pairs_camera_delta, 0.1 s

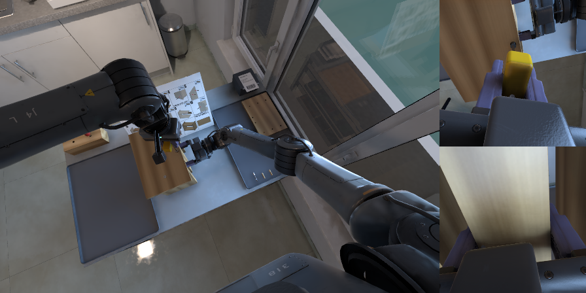R -182 50 796, -92 38 -13, -40 -86 30, 74. L -154 -13 589, 0 33 95, 100 2 0, 26. Base. Camera 965, 0 -33 -94

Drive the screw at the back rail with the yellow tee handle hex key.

R: position x=-1 y=+1 z=+0 rotation rx=-0.1 ry=-0.1 rz=-0.1 grip=-10 | L: position x=-1 y=+2 z=+7 rotation rx=+0.0 ry=+3.6 rz=+10.4 grip=-26 | base forward=+0 left=+0 turn_left=+0.0
